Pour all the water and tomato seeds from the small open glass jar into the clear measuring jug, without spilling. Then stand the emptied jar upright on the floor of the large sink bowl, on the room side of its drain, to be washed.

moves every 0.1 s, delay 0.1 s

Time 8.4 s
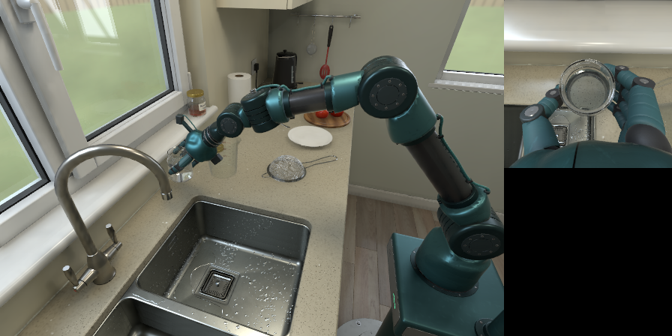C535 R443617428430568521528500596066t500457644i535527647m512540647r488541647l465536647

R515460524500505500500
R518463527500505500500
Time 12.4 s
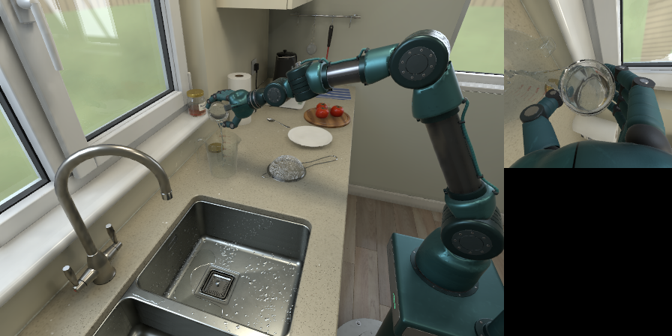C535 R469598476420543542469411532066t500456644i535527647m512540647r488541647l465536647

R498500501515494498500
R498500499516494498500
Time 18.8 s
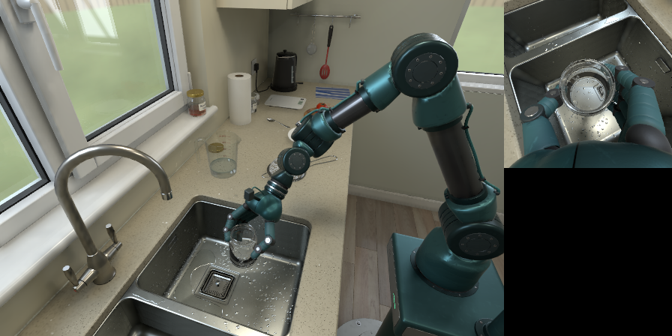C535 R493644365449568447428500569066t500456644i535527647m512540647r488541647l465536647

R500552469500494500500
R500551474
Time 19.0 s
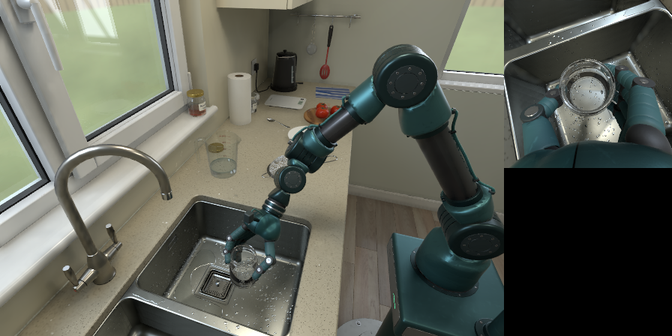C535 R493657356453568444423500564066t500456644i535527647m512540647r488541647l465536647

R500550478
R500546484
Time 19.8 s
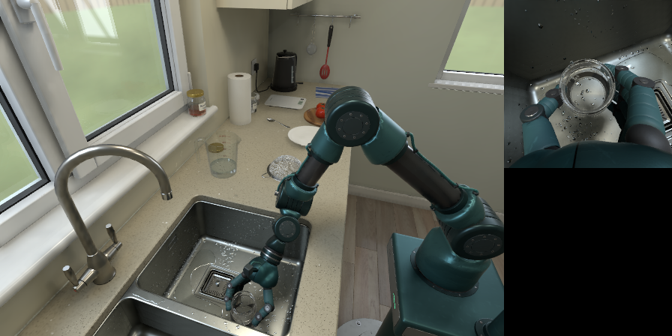C535 R493687347453568444423500564066t500456644i535527647m512540647r488541647l465536647

R500506500
hold
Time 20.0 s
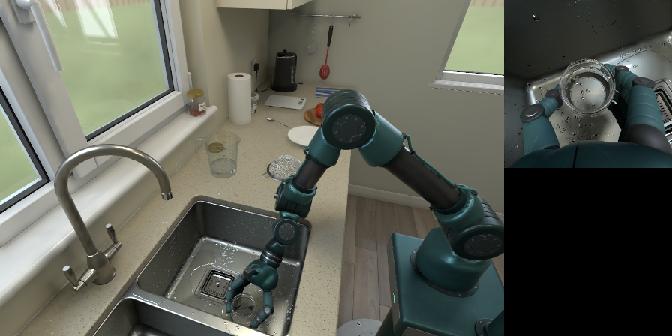C535 R493689347453568444423500563066t500456644i535527647m512540647r488541647l465536647

hold
hold
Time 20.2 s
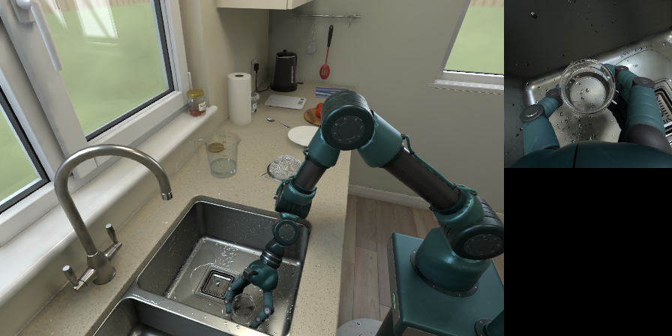C535 R493689347453568444423500564066t500456644i535527647m512540647r488541647l465536647

R500501500
R500503500
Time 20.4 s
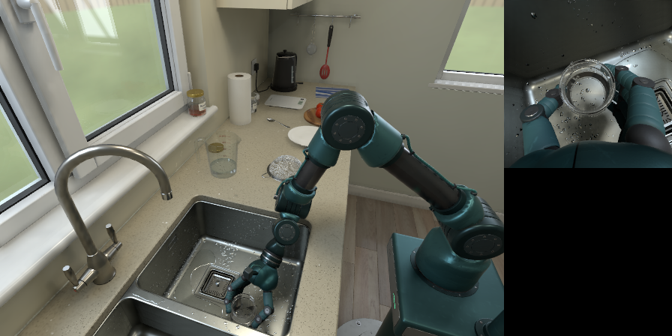C535 R493689347453568444423500564066t500456644i535527647m512540647r488541647l465536647

R500505500
R500505500
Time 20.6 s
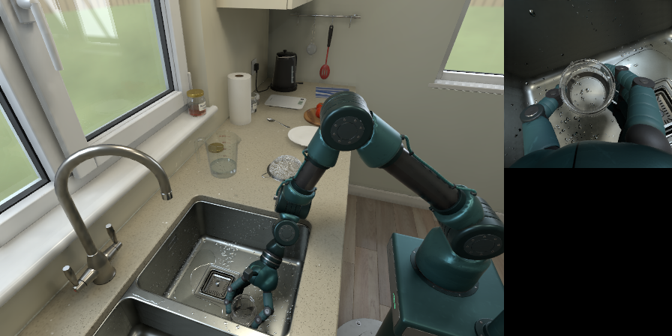C535 R493690347453568444423500564066t500456644i535527647m512540647r488541647l465536647

R500506500
R501506500
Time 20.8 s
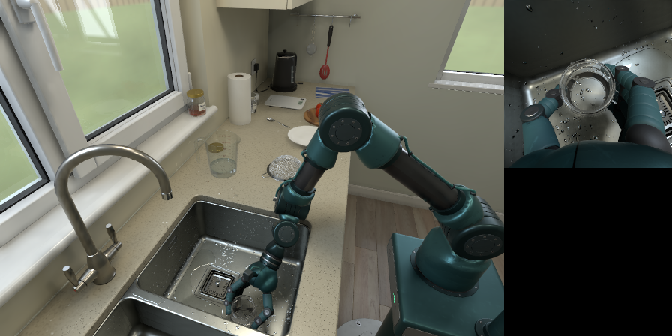C535 R492691347453568444423500564066t500456644i535527647m512540647r488541647l465536647

R500499500
R500499500
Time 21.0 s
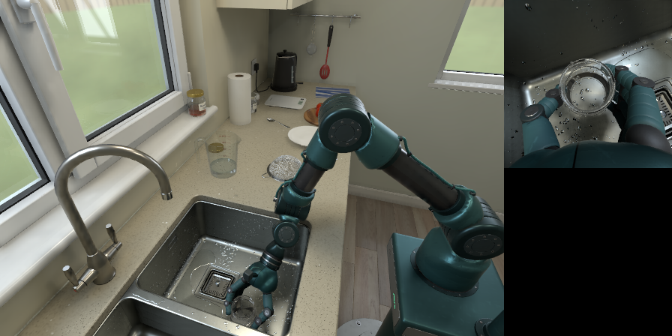C535 R492691347453568444423499564066t500456644i535527647m512540647r488541647l465536647

R500500500
hold
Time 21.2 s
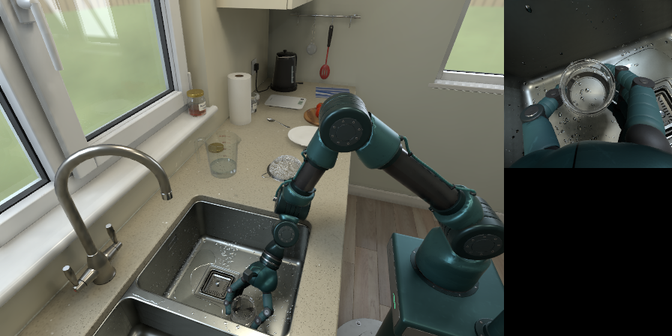C535 R492691347453568444423500564066t500456644i535527647m512540647r488541647l465536647

hold
hold
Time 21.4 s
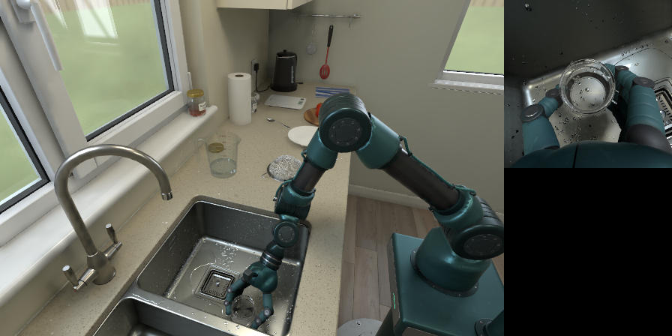C535 R492691347453568444423500564066t500456644i535527647m512540647r488541647l465536647

Rt500527495i500490498m500489499r500489499l500489499
Rt500509500i500497500m500496500r500496500l500496500
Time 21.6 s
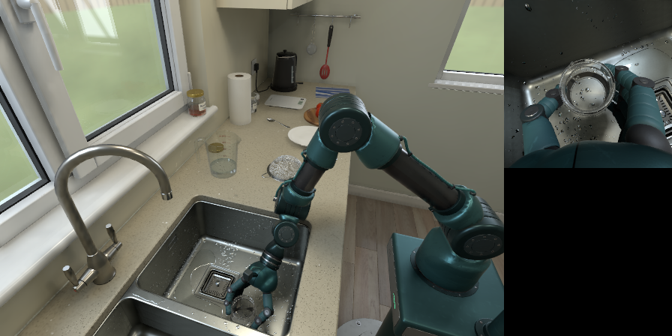C535 R492691347453568444423500564066t500456644i535527647m512540647r488541647l465536647

Rt500499500i500501500m500501500r500501500l500501500
hold
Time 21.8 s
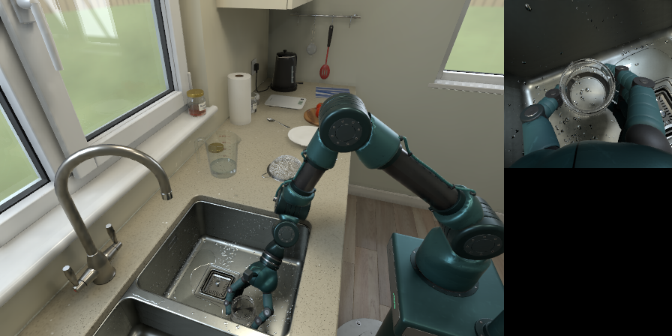C535 R492691347453568444423500564067t500456644i535528647m512540647r488542647l465537647

Ri500501500m500501500r500501500l500501500
Rt500499500m500501500r500501500l500501500
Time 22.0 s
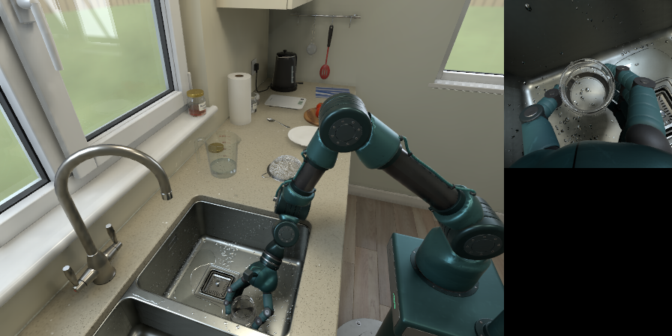C535 R492691347453568444423499564070t500454644i535529647m512542647r488543647l465538647

Rt500498500i500503500m500503500r500503500l500503500
Rt500494500i500509500m500506500r500506500l500509500
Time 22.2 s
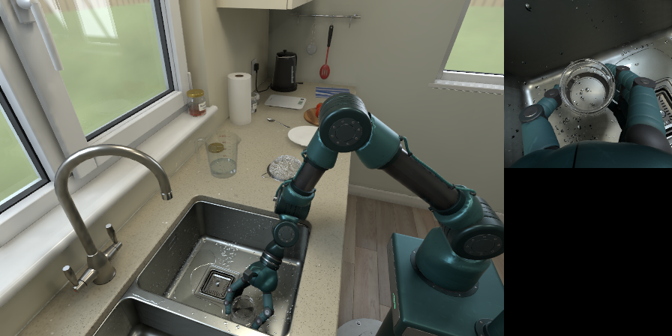C535 R492691347453568444423500564071t500454644i535529647m512542647r488544647l465539647

Rt500489500i500518499m500509500r500509500l500512500
Rt500488500i500521499m500511500r500511500l500513500
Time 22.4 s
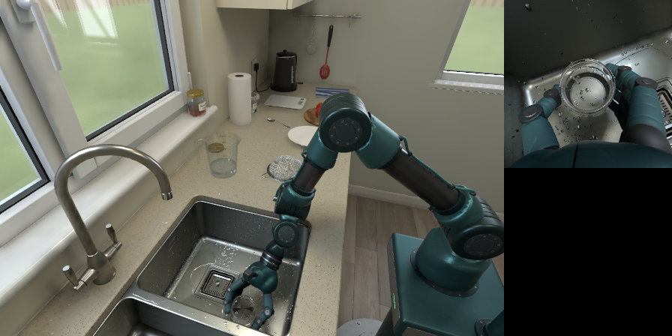C535 R493691347453568444423500564076t500452644i535533647m512545647r488546647l465543647

Rt500488500i500521500m500512500r500512500l500512500
Rt500489500i500516500m500510500r500510500l500510500
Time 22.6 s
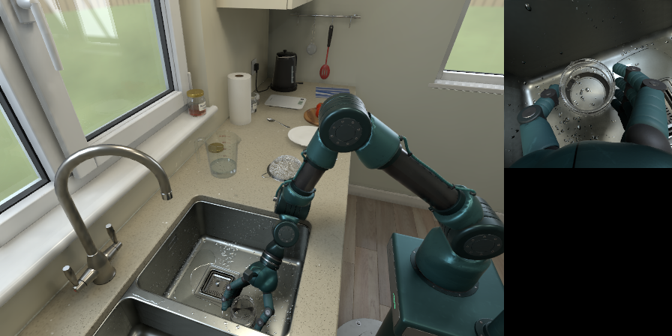C535 R493691347453568444423500564092t500444645i535550647m512554647r488555647l465552647

Rt500494500m500506500r500506500
Rt500497500r500501500
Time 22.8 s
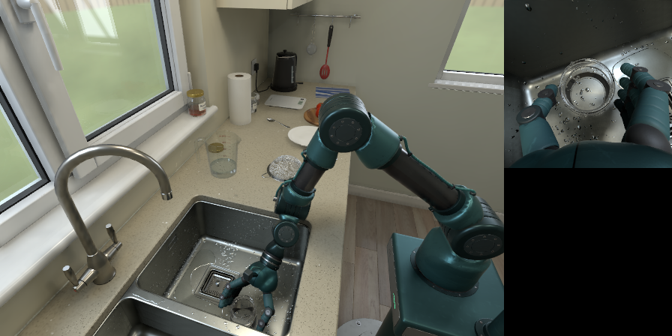C535 R492691347453568444423500564101t500440645i535557647m512558647r488559647l465557647

hold
hold
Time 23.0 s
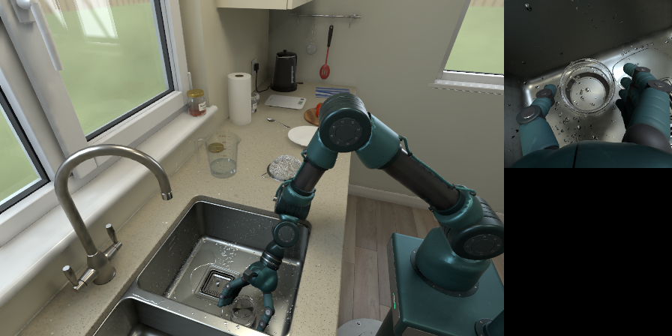C535 R492691347453568444423500564102t500439645i535559647m512559647r488560647l465558647

R501500500t500499500
R501497501
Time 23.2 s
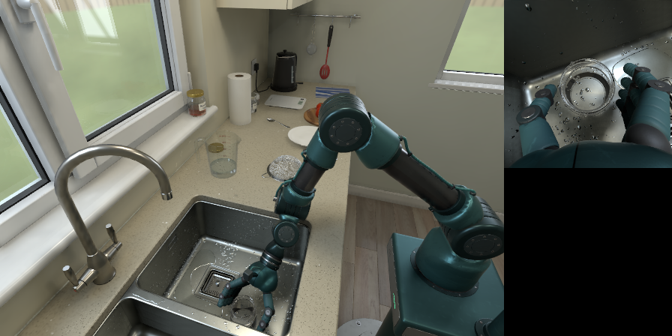C535 R493691347453568444423500564102t500439645i535559647m512559647r488560647l465559647

R501493502
R503484503
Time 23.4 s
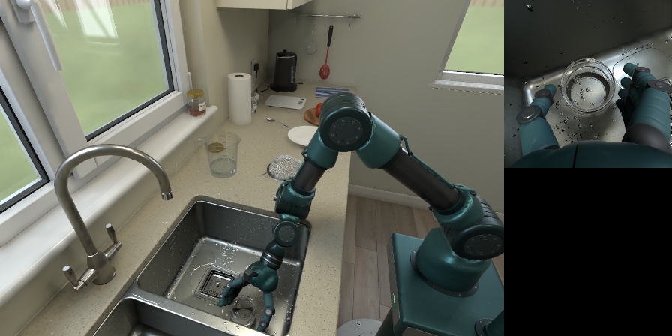C535 R493690348453568444423500564103t500439645i535559647m512559647r488560647l465559647

R504475505
R505464507
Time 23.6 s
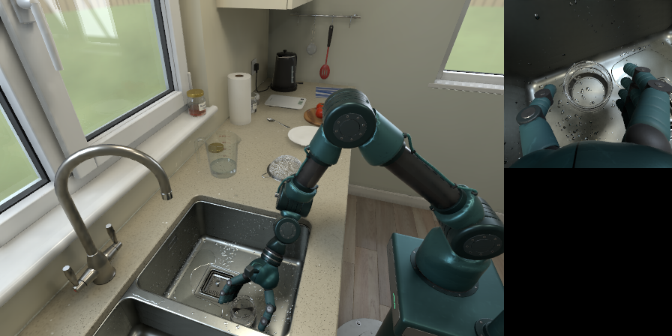C535 R494685349453568444423500564103t500438645i535559647m512559647r488560647l465559647

R507456508
R507450508
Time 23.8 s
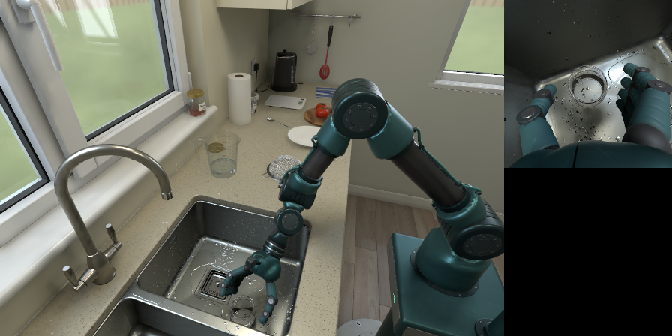C535 R495679350453568444423499564103t500438645i535559647m512559647r488560647l465559647

R506447508
R506446508
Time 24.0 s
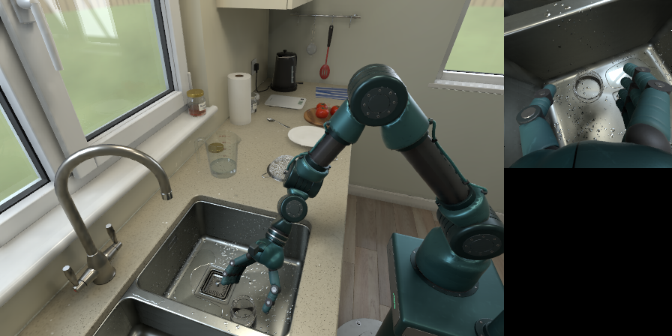C535 R496668352453568444423499564103t500438645i535559647m512559647r488560647l465559647

R506446507
R505451506
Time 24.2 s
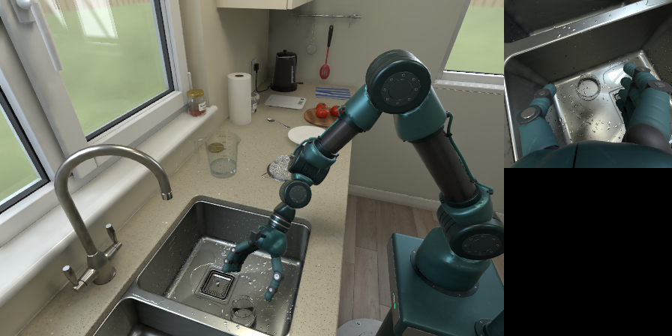C535 R497657353453568444423499564103t500438645i535559647m512559647r488560647l465559647

R504459505
R502471504
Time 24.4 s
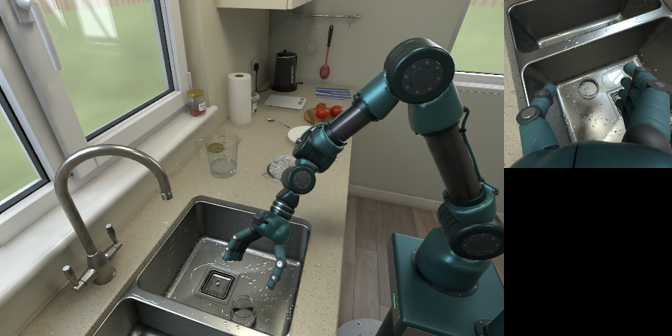C535 R499645355453568444423499564103t500438645i535559647m512559647r488560647l465559647

R501481502
R501492500
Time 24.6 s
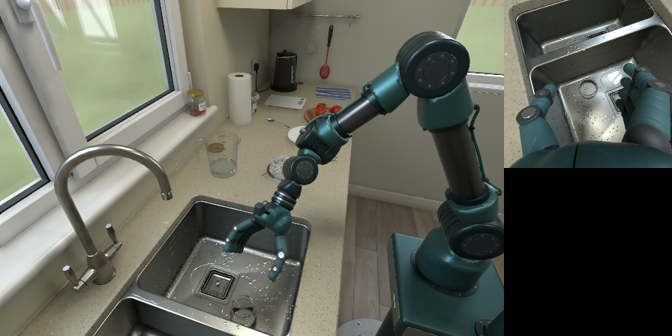C535 R499641355453568444423499564103t500438645i535559647m512559647r488560647l465559647

hold
R500500500
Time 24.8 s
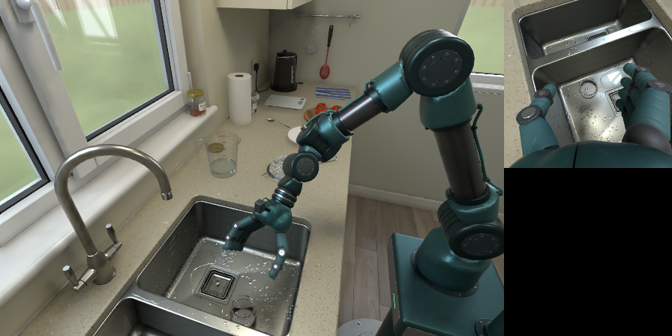C535 R499640355453568444423500564103t500438645i535559647m512559647r488560647l465559647

hold
hold
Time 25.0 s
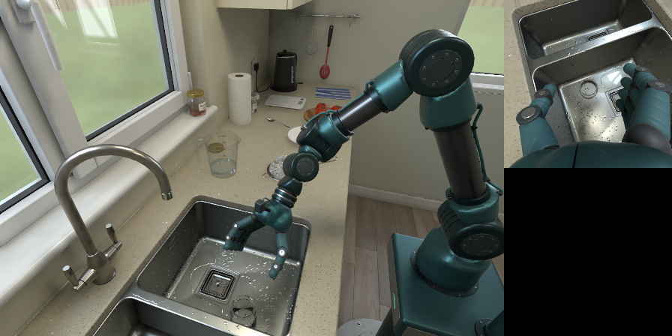C535 R499640355453568444423500564103t500438645i535559647m512559647r488560647l465559647

hold
hold
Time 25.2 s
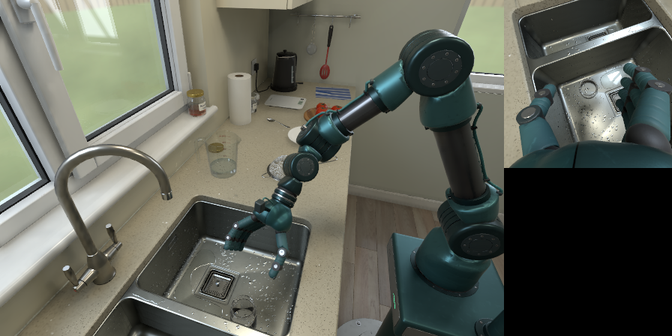C535 R499640355453568444423500564103t500438645i535559647m512559647r488560647l465559647

hold
hold
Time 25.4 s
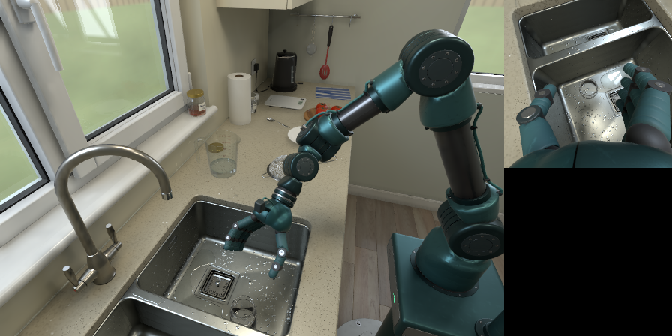C535 R499640355453568444423500564103t500438645i535559647m512559647r488560647l465559647

hold
hold
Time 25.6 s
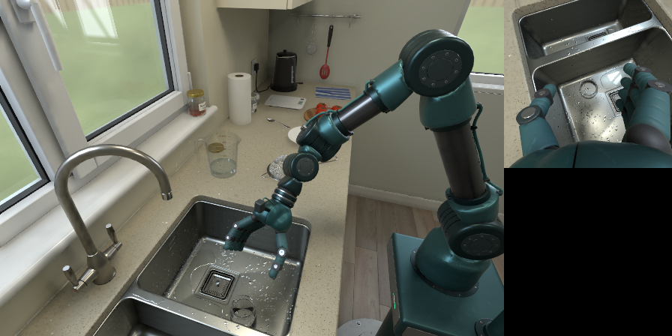C535 R499640355453568444423500564103t500438645i535559647m512559647r488560647l465559647

hold
hold
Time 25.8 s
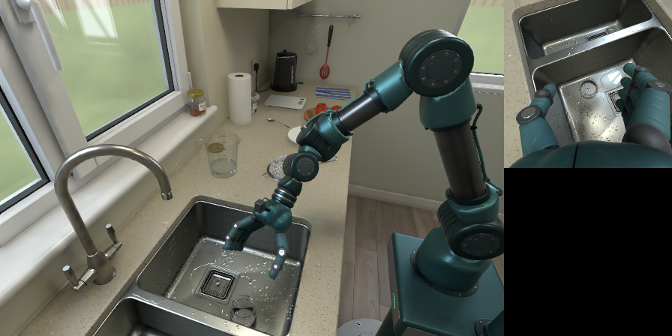C535 R499640355453568444423500564103t500438645i535559647m512559647r488560647l465559647

hold
hold
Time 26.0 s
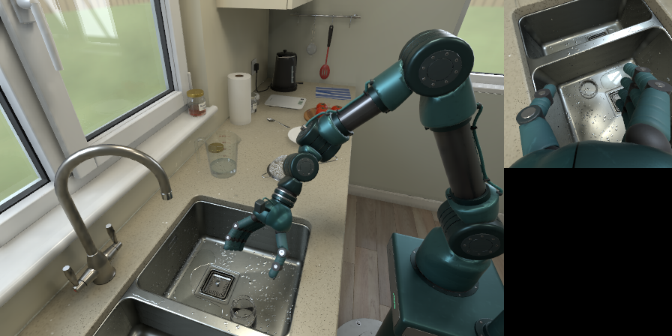C535 R499640355453568444423500564103t500438645i535559647m512559647r488560647l465559647

hold
hold
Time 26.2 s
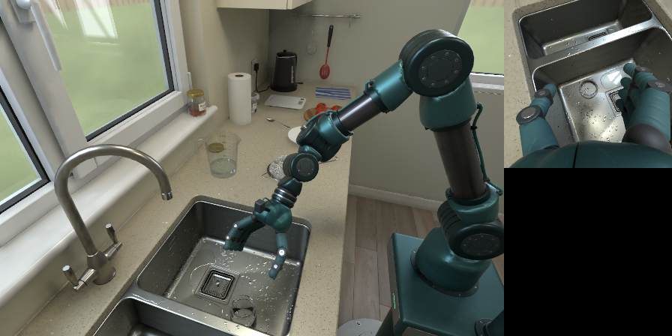C535 R499640355453568444423500564103t500438645i535559647m512559647r488560647l465559647

done
